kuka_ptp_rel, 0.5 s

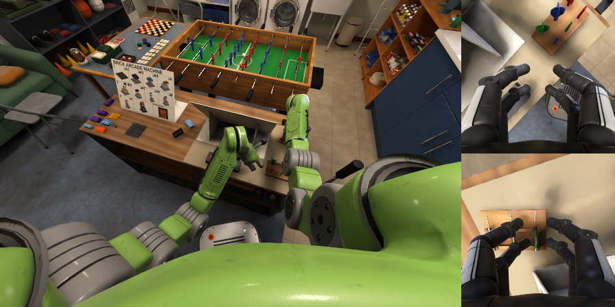R joints 21 17 40 36 131 117 -19, 545 -425 817, -8 -15 -99, -75 66 -4, 33, tips 18 -29 147, 18 20 147, -18 20 147, -18 -20 147. L joints -43 10 12 104 145 132 -166, 398 -172 913, 10 -40 -91, -97 -23 0, 33, tips 18 29 147, 18 -20 147, -18 -20 147, -18 20 147. Torso joints 716. Base. Camera 100 -13 1545, 49 -8 -87, -16 -99 0

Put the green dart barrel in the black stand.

R: PTP_REL {A1 0.00, A2 0.14, A3 -0.17, A4 -0.02, A5 0.03, A6 -0.05, A7 0.03}
R: GRIP(16.6)
R: SET_thumb({thumb_x 0.0, thumb_y 8.7, thumb_z -1.3})
R: SET_index({index_x 0.0, index_y -7.3, index_z -1.4})
R: SET_middle({middle_x 0.0, middle_y -7.3, middle_z -1.4})
R: SET_ring({ring_x 0.0, ring_y 7.3, ring_z -1.4})
L: PTP_REL {A1 0.02, A2 0.06, A3 -0.02, A4 -0.08, A5 0.04, A6 -0.03, A7 0.00}
L: GRIP(16.9)
L: SET_thumb({thumb_x 0.0, thumb_y -8.3, thumb_z -1.9})
L: SET_index({index_x 0.0, index_y 7.0, index_z -1.8})
L: SET_middle({middle_x 0.0, middle_y 7.0, middle_z -1.8})
L: SET_ring({ring_x 0.0, ring_y -7.1, ring_z -1.9})
